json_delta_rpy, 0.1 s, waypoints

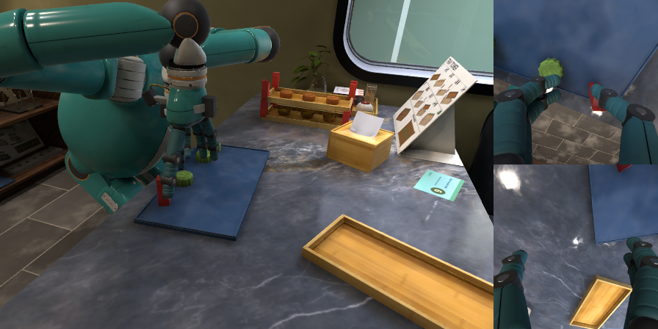R 382 -418 187, 0 0 -100, 0 100 0, 126, tips 0 -75 146, 12 74 147, -12 74 147. L 264 -243 106, 0 0 -100, 43 -90 0, 39, tips 0 29 146, 12 -28 147, -12 -28 147. Base. Camera 640 -889 472, -28 84 -46, 94 33 4

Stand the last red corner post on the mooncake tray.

{"right": {"position": {"x": 0.8, "y": -1.2, "z": 0.1}, "rotation": {"roll": 0.1, "pitch": 0.0, "yaw": 0.0}}, "left": {"position": {"x": -0.2, "y": -0.7, "z": -1.0}, "rotation": {"roll": 0.1, "pitch": 0.0, "yaw": 0.0}, "thumb": {"thumb_x": 0.0, "thumb_y": 0.1, "thumb_z": 0.3}, "index": {"index_x": 0.0, "index_y": -0.2, "index_z": 0.8}, "middle": {"middle_x": 0.0, "middle_y": -0.3, "middle_z": -0.8}}, "base": {"forward": -8.7, "left": -27.6, "turn_left": 0.0}}
